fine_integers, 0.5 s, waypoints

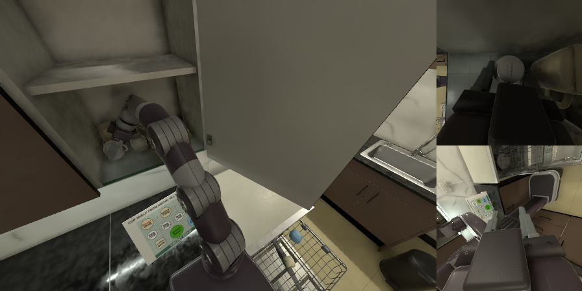R 288 -403 1265, 1 70 -71, -1 -71 -70, 42. L -170 691 1477, -65 11 -75, 18 98 -1, 62. Base. Head 60 40. Camera -18 75 1877, 38 66 -64, 87 -50 0
28848,-40303,126497,-23646,146,-136,4188,-16994,69115,147654,-2260,-24156,-742,6226,0,0,0,10475,6985

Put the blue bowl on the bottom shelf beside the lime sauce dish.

28853,-40309,126491,-23640,147,-132,4188,-16915,69047,147718,-2259,-24152,-746,7826,12,0,0,10459,6983
